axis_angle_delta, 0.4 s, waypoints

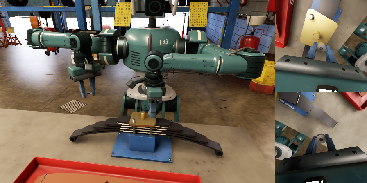R 336 -228 214, 0 0 -100, 73 -68 0, 30. L 353 34 160, 0 0 -100, -97 -23 0, 30. Base. Camera 934 64 540, -88 -13 -45, -15 99 0

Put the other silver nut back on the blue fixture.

right position: 0.0 0.0 0.0; gripper: 1.8
left position: 0.0 0.0 0.5; rotation: 0.00 0.00 1.00 0.4; gripper: 4.5
base: 0.0 0.0 0.0
